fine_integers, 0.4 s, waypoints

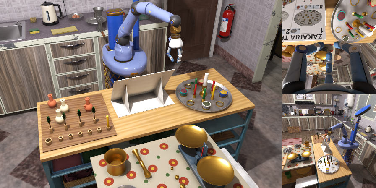R 563 225 327, 17 4 -98, 49 86 12, 31, tips 0 -23 146, 21 12 147, -21 12 147. Base. Camera 1940 -498 1176, -76 26 -59, 33 95 0
56299,22518,32719,7710,28791,1253,3125,0,-2346,14622,2059,1157,14667,-2060,1192,14678,0,0,0

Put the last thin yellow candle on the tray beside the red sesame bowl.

54925,7709,33505,8530,28067,945,3119,0,-2285,14591,2018,1112,14605,-2092,1200,14688,0,15,0
